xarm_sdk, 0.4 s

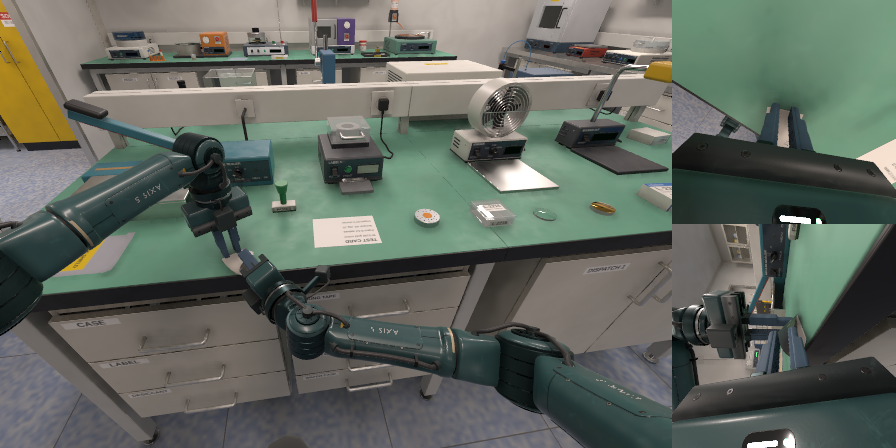R 546 98 875, 86 50 -6, 11 -29 -95, 14. L 593 140 866, 0 -3 -100, 50 -87 2, 14. Head -8 37. Camera 113 -12 1270, 79 -11 -60, -14 -99 0
right.set_servo_cartesian([546.2, 98.0, 874.6, -93.4, -17.5, -58.8])
right.set_gripper_position(107)
left.set_servo_cartesian([593.1, 139.7, 866.0, 178.7, 0.7, 30.0])
left.set_gripper_position(106)
head.move(-8.1, 37.0)

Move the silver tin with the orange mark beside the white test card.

right.set_servo_cartesian([518.8, 84.0, 874.3, -93.3, -17.7, -58.6])
right.set_gripper_position(106)
left.set_servo_cartesian([616.0, 153.6, 853.2, 179.3, 0.6, 30.1])
left.set_gripper_position(107)
